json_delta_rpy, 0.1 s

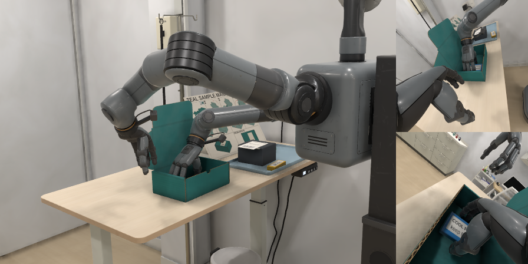R 545 167 907, -1 1 -100, -18 98 1, 70, tips 17 3 124, 27 90 125, 6 90 125, -16 90 121. L 466 373 1038, -12 -13 -98, -73 68 1, 70, tips 17 -3 124, 28 -90 125, 6 -90 125, -16 -90 121. Base. Camera -587 1022 1392, 76 -61 -21, -63 -78 -3

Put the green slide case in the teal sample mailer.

{"right": {"position": {"x": 0.2, "y": 0.2, "z": 7.9}, "grip": 0.74}, "left": {"grip": 0.74}}
